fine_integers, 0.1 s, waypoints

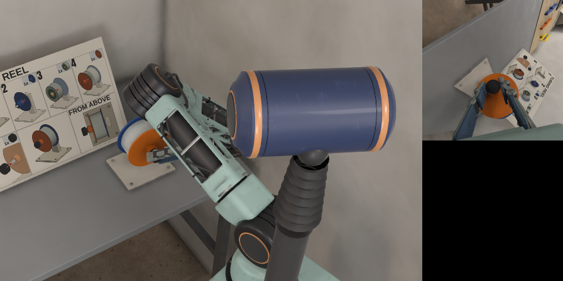R 501 -185 869, 74 27 -61, 20 78 60, 34. Base. Camera -378 738 2218, 43 -56 -71, -75 -66 7
50067,-18456,86910,5662,22357,6441,3415,0,0,0

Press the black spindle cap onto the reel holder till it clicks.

51063,-18604,86946,5646,22280,6404,2526,23,-9,1
